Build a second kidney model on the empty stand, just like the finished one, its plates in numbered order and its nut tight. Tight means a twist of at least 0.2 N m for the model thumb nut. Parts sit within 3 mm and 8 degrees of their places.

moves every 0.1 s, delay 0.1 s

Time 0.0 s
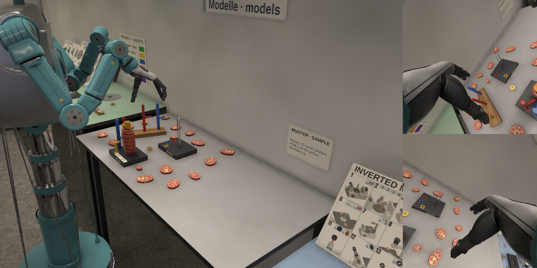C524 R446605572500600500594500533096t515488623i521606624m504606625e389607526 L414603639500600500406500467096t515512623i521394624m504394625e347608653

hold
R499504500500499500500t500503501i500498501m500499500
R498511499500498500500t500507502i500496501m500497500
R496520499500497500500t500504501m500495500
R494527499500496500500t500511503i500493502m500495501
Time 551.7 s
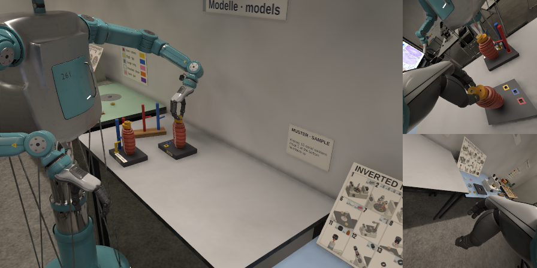C524 R423644446501600500597499475065t515507625i521587626m504587625e328586437 L473640617500600500563500578017t515471624i522439625m505438626e434565662

L501500500500511500500
L501500500500513500500
L500500500501515500500
L500500499501516500500
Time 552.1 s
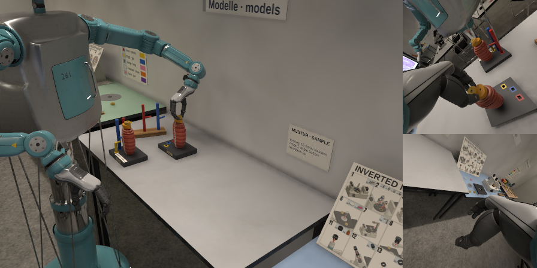C524 R423644446501600500597499475065t515507625i521587626m504587625e328586437 L473640617500600499575500566017t515470624i522439625m504438626e437565659

L500500499500516500500
L500500499500516500500t501479493i498512495m501509496
L500500499500516500500t501477492i498513495m501510496
L500500499500516500500
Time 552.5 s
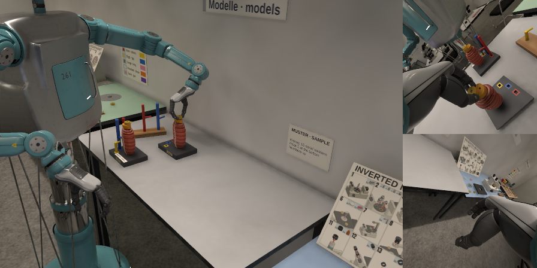C524 R423644446501600500597499475065t515507625i521587626m504587625e328586437 L473640617500600500589500547017t516471624i522439625m504438626e440566654

L500500499500516500500
L500500499500517500500
L501500499501517500500
L501500499501516500500
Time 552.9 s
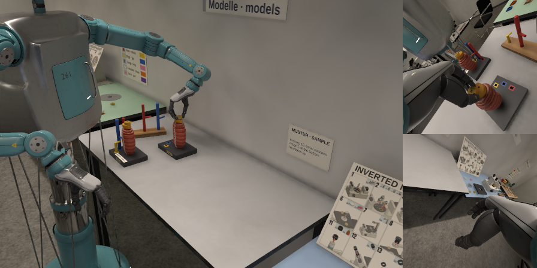C524 R423644446501600500597499475065t515507625i521587626m504587625e328586437 L473640617500600500597500524017t516471624i521439625m504438626e443566650

L501500499500516500500
L500500499500516500500
L500500499500516500500
L500500499500516500500
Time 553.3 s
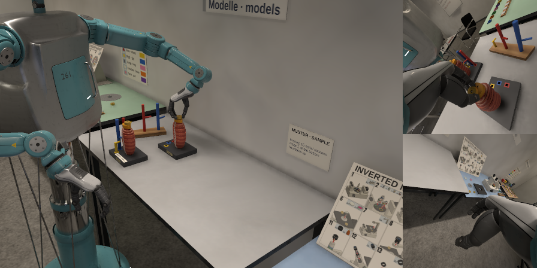C524 R423644446501600500597499475065t515507625i521587626m504587625e328586437 L473640617500600500600500501017t516471624i521439625m504438626e444566647

L500500499500516499500
L500500499500516499500
L500500499500516500500
L500500499500514500500
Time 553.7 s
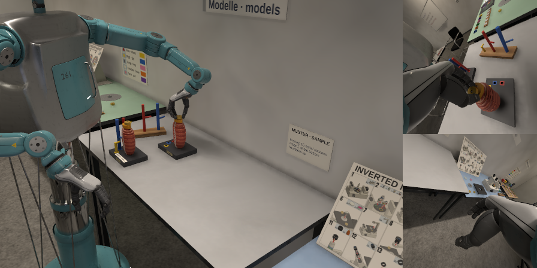C524 R423644446501600500597499475065t515507625i521587626m504587625e328586437 L474640617500600500598500478017t516471624i521439625m504438626e445565645

L500500499500511500500
L500500499500508500500
L500500499500506500500
hold
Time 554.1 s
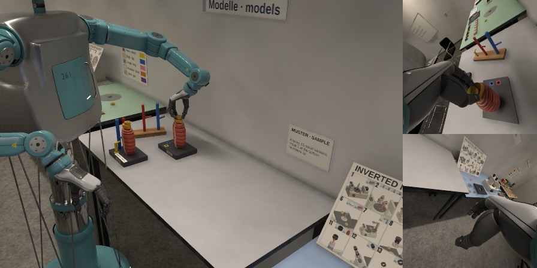C524 R423644446501600500597499475065t515507625i521587626m504587625e328586437 L474640617500600500593500464017t516471624i521438625m504438626e446565644

hold
L500500499500503500500
L500500499500506500500
L500500499500509500500
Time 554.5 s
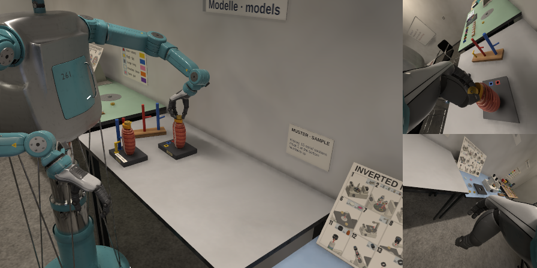C524 R423644446501600500597499475065t515507625i521587626m504587625e328586437 L474640617500600500591500459017t516471624i521438625m504438626e446565644

L500500499500511500500e502495498
L500500499500513500500
L500500499500515500500
L500500499500516500500
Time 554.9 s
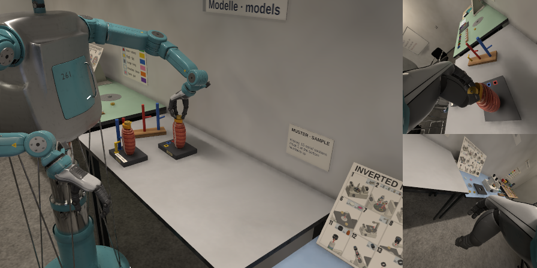C524 R423644446501600500597499475065t515507625i521587626m504587625e328586437 L474640617500600500583500445017t516470624i521438625m504438626e447563643

L499500499500516499500
L499500499500516499500
L499500499500516500500
L499500499500516501500
